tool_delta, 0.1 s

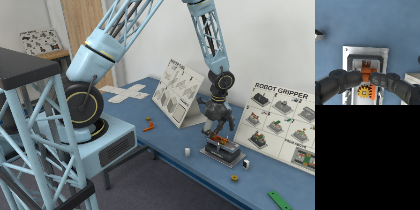R 215 631 955, -4 99 10, 73 -4 69, 10, tips 0 -20 158, 30 95 176, 0 13 161, -30 94 176. Base. Camera 717, -3 44 90, 100 6 0

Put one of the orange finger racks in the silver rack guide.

R500501501502501499490t500508496i500500500m500487493r500500500 B500500500
